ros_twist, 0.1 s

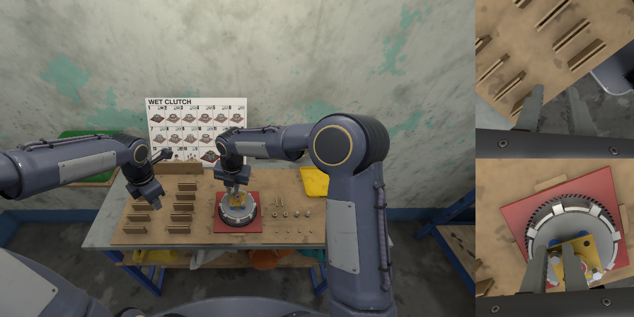R 491 11 112, 0 0 -100, -27 -96 0, 16. L 413 246 163, 0 0 -100, -71 -70 0, 24. Base. Camera 54 0 723, 70 -1 -72, -1 -100 0

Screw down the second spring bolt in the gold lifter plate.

right_twist: {linear: {x: 0.000, y: 0.014, z: 0.001}, angular: {x: 0.00, y: 0.02, z: 1.93}}
right_gripper: {position: 0.024}
left_twist: {linear: {x: 0.000, y: 0.000, z: 0.000}, angular: {x: 0.00, y: 0.00, z: 0.00}}
left_gripper: {position: 0.024}
cmd_vel: {linear: {x: 0.000, y: 0.000}, angular: {z: 0.00}}
